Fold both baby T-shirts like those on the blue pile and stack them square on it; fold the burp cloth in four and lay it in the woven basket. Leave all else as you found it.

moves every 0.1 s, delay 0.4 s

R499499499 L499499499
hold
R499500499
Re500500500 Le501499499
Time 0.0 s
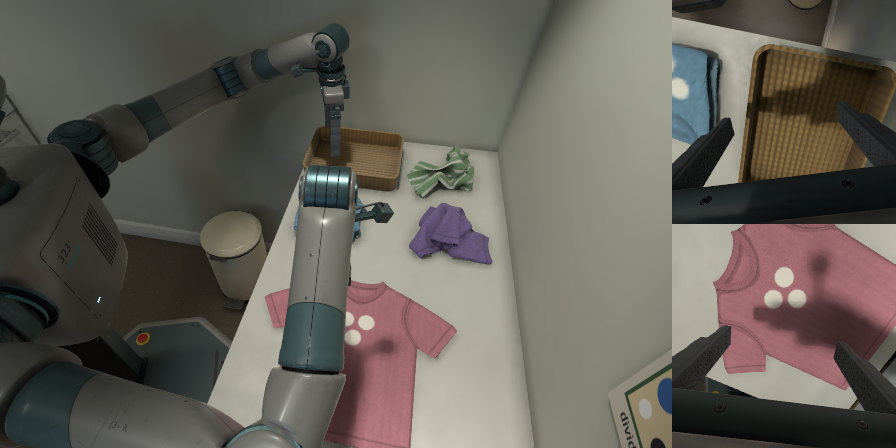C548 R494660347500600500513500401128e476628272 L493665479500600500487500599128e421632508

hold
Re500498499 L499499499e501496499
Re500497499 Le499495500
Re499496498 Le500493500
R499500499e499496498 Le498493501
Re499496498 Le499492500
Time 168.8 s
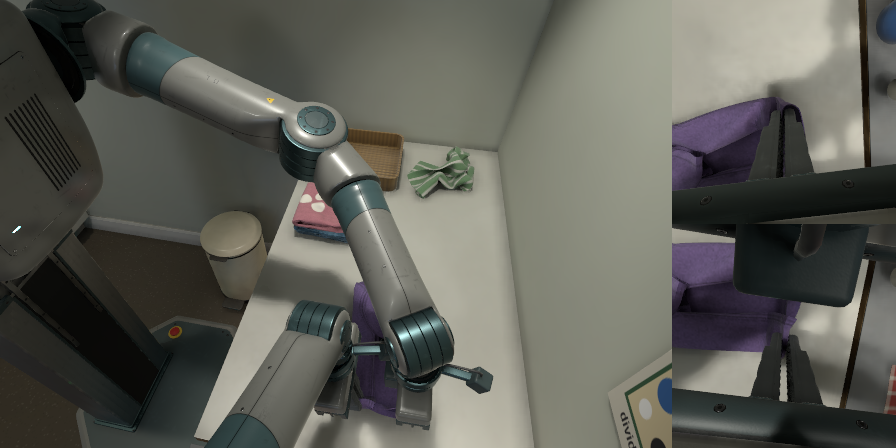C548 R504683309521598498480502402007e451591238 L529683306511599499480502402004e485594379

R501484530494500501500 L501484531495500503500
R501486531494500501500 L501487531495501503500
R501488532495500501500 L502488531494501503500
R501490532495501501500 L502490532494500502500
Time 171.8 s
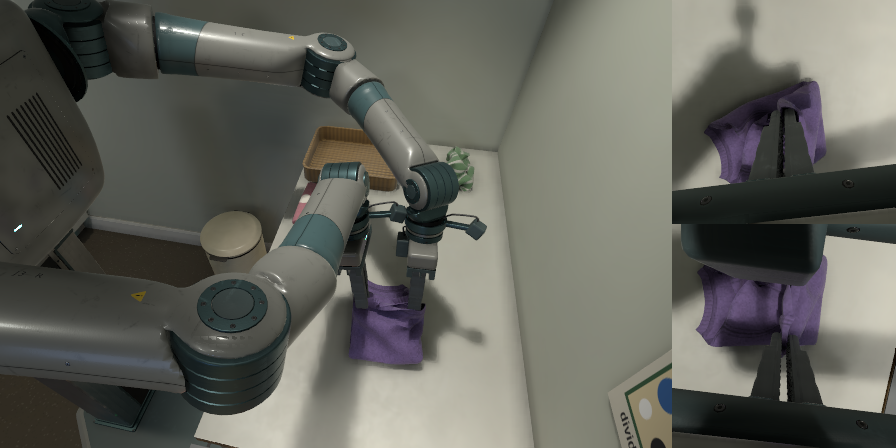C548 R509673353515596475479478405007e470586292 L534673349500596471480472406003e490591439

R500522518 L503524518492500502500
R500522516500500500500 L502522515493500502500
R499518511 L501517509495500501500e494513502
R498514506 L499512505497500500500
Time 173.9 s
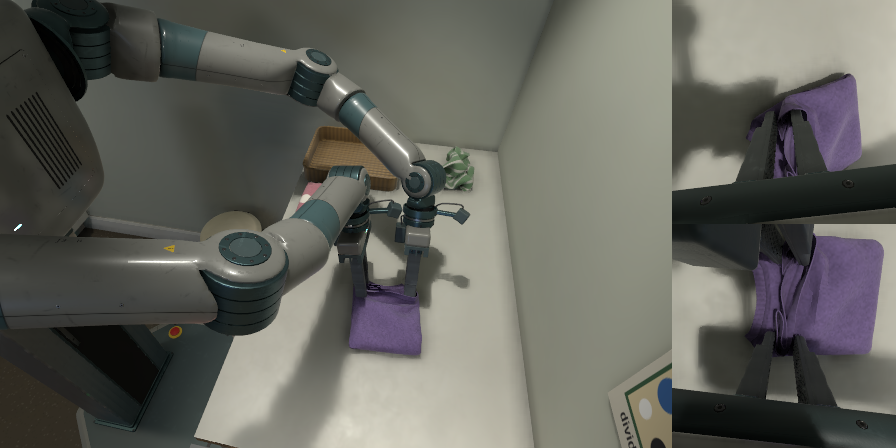C548 R511690370513596474478477405024e466597315 L536689366495589454482454413017e481604453

R501487504502500500504 L500486508507500500506
R501486504503500500500 L499486507507501500500
R501486503503500500500 L499486505508501500506
R500486502503500500500 L498487504509500500500
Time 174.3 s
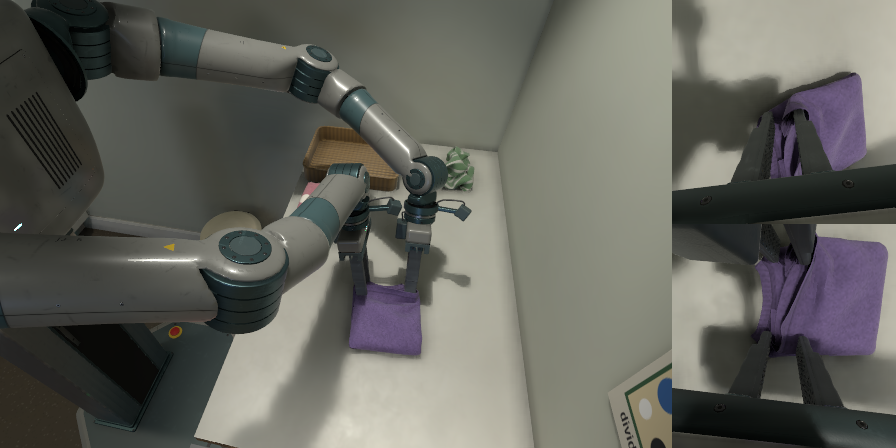C548 R511689372514596475479479405032e466597315 L537688368495591458482458411024e481603454

R499487501503500500504 L498487503509500499504
R498488501 L498488503509500499500
R499490501502500501500 L498491503508500499500
L498494501
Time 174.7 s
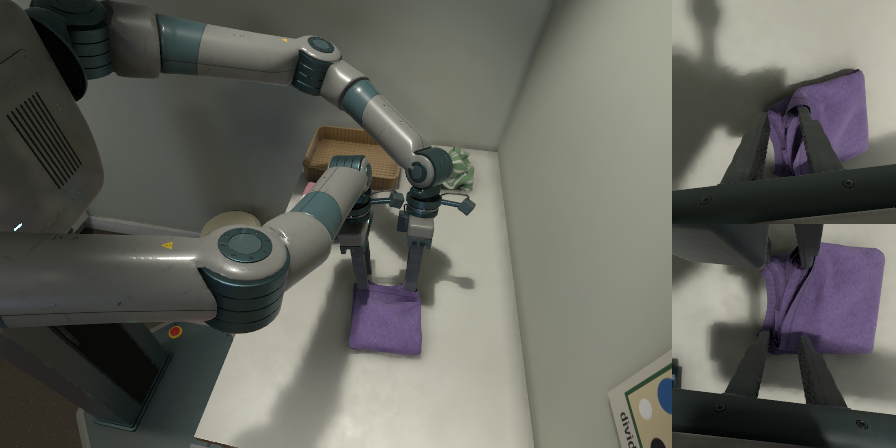C548 R512684374514597479479482404036e467594314 L537684371495594466481466408036e483598453

L499496500503500500500
L499498499
hold
hold
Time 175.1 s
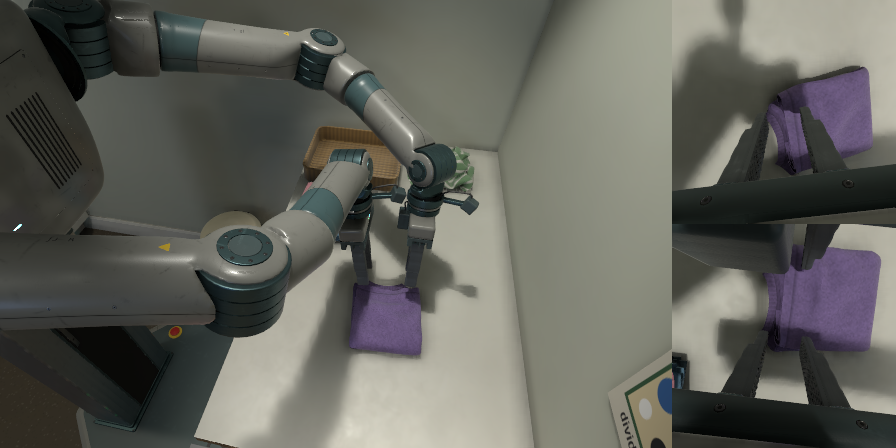C548 R512680374514597481479484403040e468592312 L536680372496597476481476405040e485593451

hold
hold
R498498499
hold
hold
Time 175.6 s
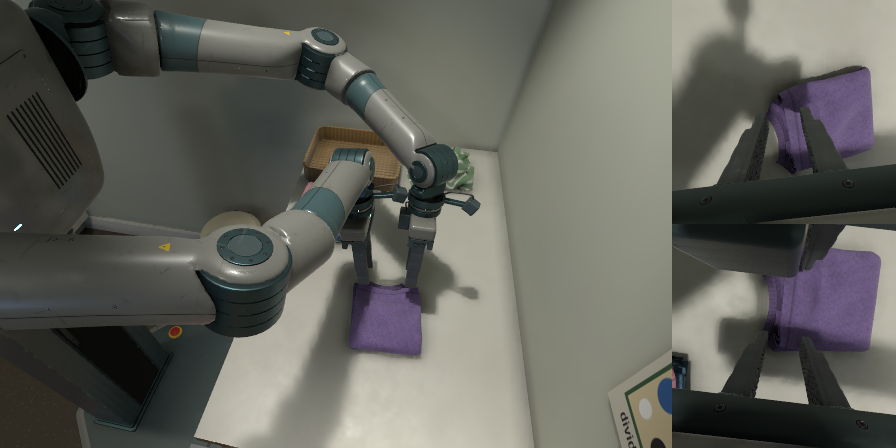C548 R512680374513597481479485403040e468592312 L537680372496597478481478404040e486593450

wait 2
R498499497 L498499498 B500501500
R498499495 L498499496 B500503500
R498499493 L497499494e502498495 B500505500
R497499492 L497498492 B500507500
R497499490 L497498490 B500509500
R496499488 L496498488 B500511500
